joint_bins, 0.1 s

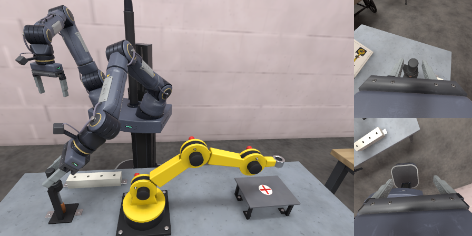R joints -22 8 -2 102 -19 78 25, 381 -173 309, 0 0 -100, 0 -100 0, 110. L joints -27 61 -49 73 -95 -57 76, 680 61 173, 43 -63 -64, -82 -57 1, 49. Torso joints 505. Base. Camera 1002 503 593, -87 -18 -45, -23 97 5

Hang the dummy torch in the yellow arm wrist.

128 128 128 128 128 128 128 255 128 128 128 128 128 128 128 115 128 128 128 128
